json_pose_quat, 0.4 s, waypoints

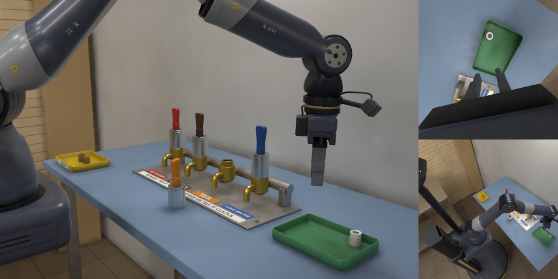R 563 -283 125, -1 1 -100, -77 -64 0, 34. Base. Camera -41 -728 360, 60 77 -22, 79 -61 0
{"arm": {"position": [0.563, -0.283, 0.125], "rotation": [0.001, -0.905, 0.426, 0.007], "gripper": 0.034}, "base": [0.000, 0.000, 0.000]}

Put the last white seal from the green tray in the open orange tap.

{"arm": {"position": [0.588, -0.352, 0.073], "rotation": [-0.004, -0.903, 0.430, 0.004]}}
